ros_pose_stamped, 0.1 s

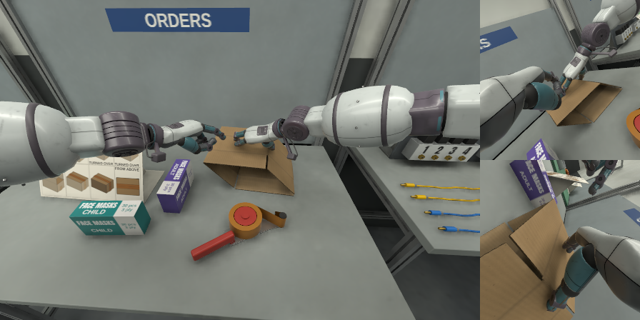R 890 -63 131, 62 2 -78, 13 98 13, 119, tips 16 -18 150, 26 133 152, 6 130 154. L 732 112 207, 30 -31 -90, -74 52 -43, 0, tips 44 -96 117, 40 -136 149, 7 -50 80. Base. Head 0 38. Camera 233 -2 564, 79 0 -61, 0 -100 0
right_pose: {position: {x: 0.8900, y: -0.0625, z: 0.1312}, orientation: {x: 0.081, y: 0.940, z: 0.038, w: 0.329}}
right_gripper: {position: 0.1190}
right_thumb: {thumb_x: 0.0163, thumb_y: -0.0176, thumb_z: 0.1496}
right_index: {index_x: 0.0260, index_y: 0.1329, index_z: 0.1519}
right_middle: {middle_x: 0.0057, middle_y: 0.1303, middle_z: 0.1545}
left_pose: {position: {x: 0.7318, y: 0.1115, z: 0.2070}, orientation: {x: -0.441, y: 0.869, z: -0.213, w: 0.063}}
left_gripper: {position: 0.0000}
left_thumb: {thumb_x: 0.0443, thumb_y: -0.0959, thumb_z: 0.1167}
left_index: {index_x: 0.0400, index_y: -0.1361, index_z: 0.1495}
left_middle: {middle_x: 0.0075, middle_y: -0.0503, middle_z: 0.0805}
base: {forward: 0.0000, left: 0.0000, turn_left: 0.000}
head: {pan: -0.002, tilt: 0.663}

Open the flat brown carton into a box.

right_pose: {position: {x: 0.8904, y: -0.0602, z: 0.0976}, orientation: {x: 0.077, y: 0.946, z: 0.024, w: 0.314}}
right_gripper: {position: 0.1138}
right_thumb: {thumb_x: 0.0397, thumb_y: -0.0097, thumb_z: 0.1516}
right_index: {index_x: 0.0452, index_y: 0.1307, index_z: 0.1520}
right_middle: {middle_x: 0.0057, middle_y: 0.1302, middle_z: 0.1545}
left_pose: {position: {x: 0.7368, y: 0.1128, z: 0.2034}, orientation: {x: -0.442, y: 0.869, z: -0.212, w: 0.061}}
left_thumb: {thumb_x: 0.0443, thumb_y: -0.0958, thumb_z: 0.1167}
left_index: {index_x: 0.0399, index_y: -0.1360, index_z: 0.1495}
left_middle: {middle_x: 0.0075, middle_y: -0.0503, middle_z: 0.0804}
head: {pan: 0.000, tilt: 0.663}
